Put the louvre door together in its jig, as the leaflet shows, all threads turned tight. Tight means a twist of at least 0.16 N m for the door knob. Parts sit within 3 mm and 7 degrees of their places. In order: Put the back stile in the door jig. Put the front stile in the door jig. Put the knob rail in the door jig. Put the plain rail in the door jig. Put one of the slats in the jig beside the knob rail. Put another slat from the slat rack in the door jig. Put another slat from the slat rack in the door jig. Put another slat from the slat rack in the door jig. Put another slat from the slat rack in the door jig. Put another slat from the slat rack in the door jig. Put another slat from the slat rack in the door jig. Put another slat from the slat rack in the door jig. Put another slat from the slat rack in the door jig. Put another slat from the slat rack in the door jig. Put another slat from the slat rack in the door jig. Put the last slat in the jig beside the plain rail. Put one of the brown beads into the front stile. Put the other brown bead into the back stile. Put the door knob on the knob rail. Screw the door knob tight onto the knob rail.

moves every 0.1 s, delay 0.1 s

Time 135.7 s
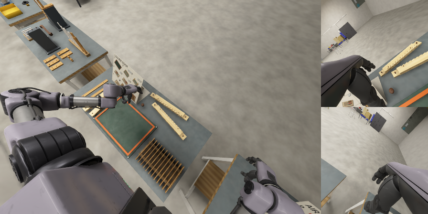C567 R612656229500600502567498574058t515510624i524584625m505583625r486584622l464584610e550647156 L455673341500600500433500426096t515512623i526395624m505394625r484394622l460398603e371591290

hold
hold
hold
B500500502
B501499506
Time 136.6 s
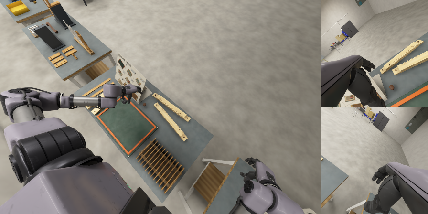C566 R605656231500600500567500574058t515510624i524584625m505583625r486584622l464584610e542647159 L448672343500600500433500426096t515512623i526395624m505394625r484394622l460398603e365591293

B503495537
B504494544
B504494550
B505493554
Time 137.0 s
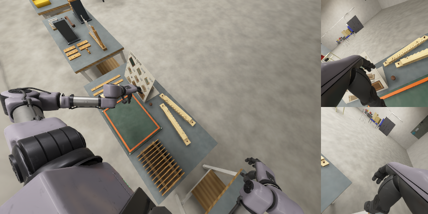C567 R604654237500600500566500575058t515510624i524584625m505583625r486584622l464584610e541645163 L445671346500600500434500425096t515512623i526395624m505394625r484394622l460398603e363589296

B505493558
B506492563
B506492567
B506491572
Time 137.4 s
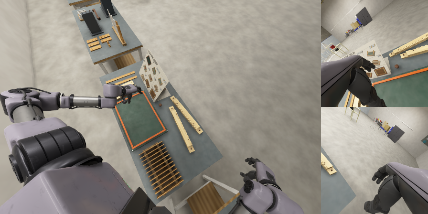C567 R612660236500600500565500576058t515510624i524584625m505583625r486584622l464584610e550651161 L451677343500600500435500424096t515512623i526395624m505394625r484394622l460398603e371595292

R500500500 B506491575
B507491577
B508490581
B508490582
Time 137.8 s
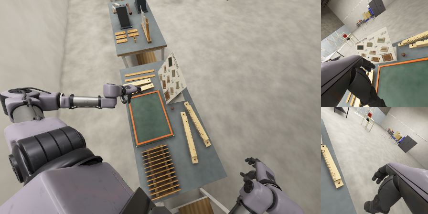C566 R608657237500600500565500576058t515510624i524584625m505583625r486584622l464584610e546648162 L448674345500600500435500424096t515512623i526395624m505394625r484394622l460398603e368592294

B507490585
B507490586
B507489584
B508489586
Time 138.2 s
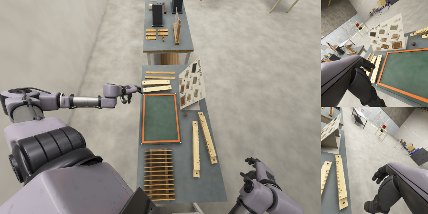C567 R609659235500600500565500576058t515510624i524584625m505583625r486584622l464584610e546650159 L448675341500600500436500424096t515512623i526395624m505394625r484394622l460398603e368594291

B508490583
B508490582
B507490583
B507490580
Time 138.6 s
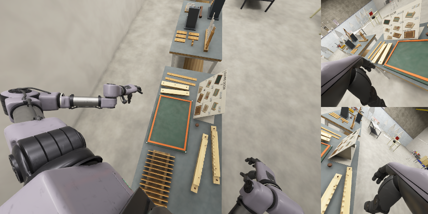C566 R609658238500600500565500576058t515510624i524584625m505583625r486584622l464584610e547649162 L449675345500600500435500424096t515512623i526395624m505394625r484394622l460398603e369593295

B507491578
B507491574
B506491571
B506491569
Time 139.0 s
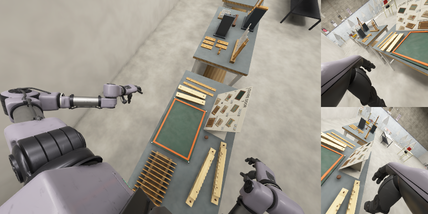C566 R610656236500600500566500575058t515510624i524584625m505583625r486584622l464584610e547647162 L450673345500600500435500424096t515512623i526395624m505394625r484394622l460398603e369591295

B506492564
B505493558
B504493555
B504494550
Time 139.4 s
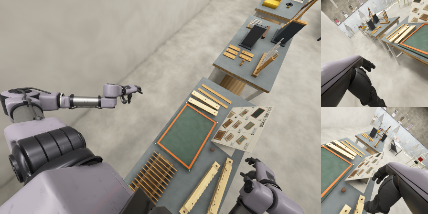C566 R610657240500600500565500576058t515510624i524584625m505583625r486584622l464584610e548648165 L450673347500600500435500424096t515512623i526395624m505394625r484394622l460398603e369592296

B504495544
B504495539
B503496532
B502497525
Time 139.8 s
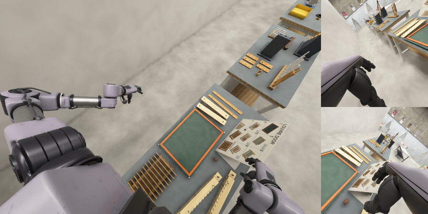C566 R609658234500600500567500574058t515510624i524584625m505583625r486584622l464584610e546649161 L451674345500600500433500426096t515512623i526395624m505394625r484394622l460398603e369593295

B501498519
B501498513
hold
hold
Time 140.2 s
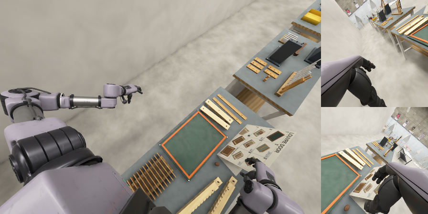C567 R607659231500600500567500574058t515510624i524584625m505583625r486584622l464584610e544650159 L450676343500600500433500426096t515512623i526395624m505394625r484394622l460398603e366594292

hold
hold
hold
R499506493500495500500
R498513485500490500500
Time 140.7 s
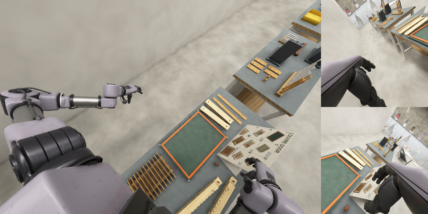C567 R607659230500600500568500574058t515510624i524584625m505583625r486584622l464584610e544650159 L450676343500600500433500426096t515512623i526395624m505394625r484394622l460398603e366594292

R498520477500486500500
R497523474500483500500
R496525471500481500500
R496526471501480501500
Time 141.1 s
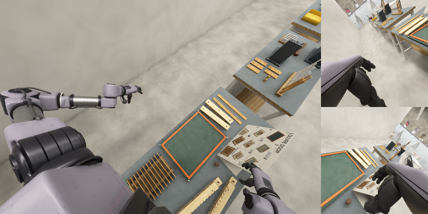C567 R606667222500600499552500586058t515510624i524584625m505583625r486584622l464584610e550640136 L450676343500600500433500426096t515512623i526395624m505394625r484394622l460398603e366594292

R496526472501480501500
R496526471501480500500
R496526471500480500500
R497526470500481500500
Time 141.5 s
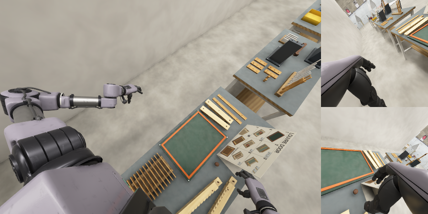C567 R604678209500600500524500597058t515510624i524584625m505583625r486584622l464584610e559620116 L450676343500600500433500426096t515512623i526395624m505394625r484394622l460398603e366594292

R497526470500481501500
R497525471500481501500
R497525472500481500500
R496526471500480500500
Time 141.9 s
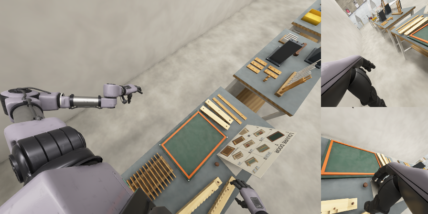C567 R603690197500600500495500600058t515510624i524584625m505583625r486584622l464584610e564609111 L450676343500600500433500426096t515512623i526395624m505394625r484394622l460398603e366594292

R496525471500480500500
R497525471500480500500
R497525471500480500500
R496526471499480500500
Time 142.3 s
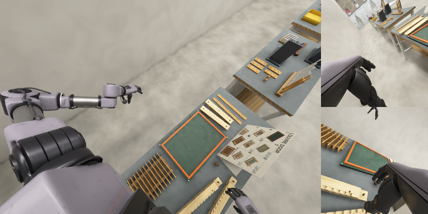C567 R601701184500600500466500594058t515510624i524584625m505583625r486584622l464584610e564611112 L450676343500600500433500426096t515512623i526395624m505394625r484394622l460398603e366594292

R496526472499481500500
R497527472499481500500
R498533474499482500500
R498539479499485500500
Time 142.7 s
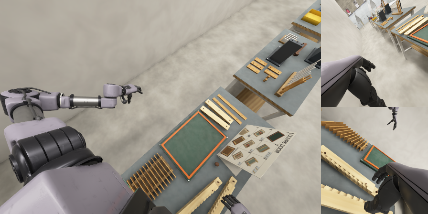C567 R600712171500600501440500580058t515510624i524584625m505583625r486584622l464584610e561620117 L450676343500600500433500426096t515512623i526395624m505394625r484394622l460398603e366594292

R497537487499491500500
R499528495499496500500
R500516498
hold
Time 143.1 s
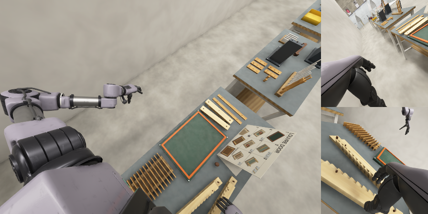C567 R599727165499600501429499570058t515510624i524584625m505583625r486584622l464584610e558632129 L450676343500600500433500426096t515512623i526395624m505394625r484394622l460398603e366594292

hold
hold
R502511499
R502522498
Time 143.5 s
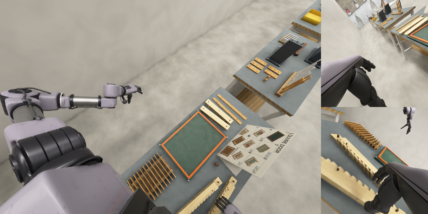C567 R599729165500600500429500570058t515510624i524584625m505583625r486584622l464584610e557633130 L450676343500600500433500426096t515512623i526395624m505394625r484394622l460398603e366594292

R500524500
R500520500
R500510500
hold
